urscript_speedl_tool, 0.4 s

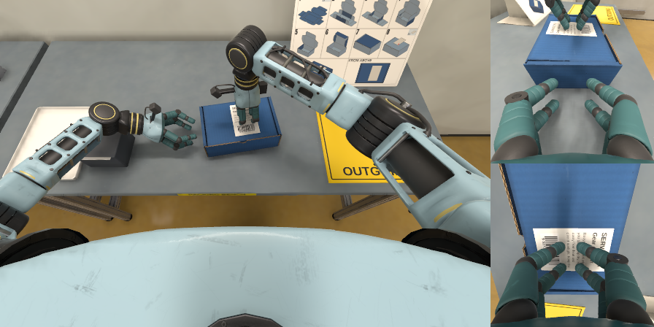R 4 515 388, 0 100 -1, -18 1 98, 15, tips 19 -17 131, 19 14 130, -19 12 131, -19 -17 131. L -175 552 355, 85 50 15, 18 0 -98, 40, tips 19 28 132, 19 -28 131, -19 -28 131, -19 28 131. Base. Head 0 66. Camera 1419, 0 91 41, 100 0 0

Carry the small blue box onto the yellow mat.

speedl(in_tool([-0.117, -0.014, -0.079, 0.00, 0.91, 0.02]), a=5) # right
rq_move(160) # right
set_thumb([0.000, -0.006, 0.001]) # right
set_index([0.000, 0.007, 0.000]) # right
set_middle([0.000, 0.012, 0.000]) # right
set_ring([0.000, -0.006, 0.000]) # right
speedl(in_tool([-0.001, 0.000, -0.001, 0.00, 0.00, 0.00]), a=5) # left
rq_move(166) # left
set_thumb([0.000, 0.000, 0.000]) # left
set_index([0.000, 0.000, 0.000]) # left
set_middle([0.000, 0.000, 0.000]) # left
set_ring([0.000, 0.000, 0.000]) # left
set_base([0.000, 0.000, 0.000])
set_head([0.00, 0.00])
